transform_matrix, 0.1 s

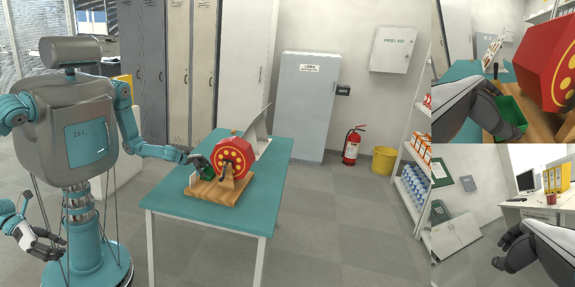R 462 -358 110, 54 66 -53, 77 -64 0, 24, tips 16 28 124, 21 67 125, 4 66 125. L 492 407 63, 71 21 -68, 19 -98 -10, 51, tips 14 -2 125, 15 -91 127, 7 -45 62. Base. Camera 1216 -743 756, -48 80 -37, 85 53 4
right matrix: 0.335 0.770 0.542 0.462 0.404 -0.638 0.656 -0.358 0.851 0.000 -0.525 0.110; gripper: 0.024; thumb: 0.016 0.028 0.124; index: 0.021 0.067 0.125; middle: 0.004 0.066 0.125
left matrix: 0.682 0.193 0.706 0.492 0.059 -0.976 0.210 0.407 0.729 -0.101 -0.677 0.063; gripper: 0.051; thumb: 0.014 -0.002 0.125; index: 0.015 -0.091 0.127; middle: 0.007 -0.045 0.062
base: 0.000 0.000 0.000

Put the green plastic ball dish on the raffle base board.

right matrix: 0.335 0.771 0.542 0.462 0.404 -0.637 0.656 -0.358 0.851 0.000 -0.525 0.111; thumb: 0.015 0.027 0.124
left matrix: 0.649 0.197 0.735 0.492 0.074 -0.978 0.196 0.407 0.757 -0.073 -0.649 0.060; gripper: 0.036; thumb: 0.016 -0.032 0.123; index: 0.016 -0.063 0.126
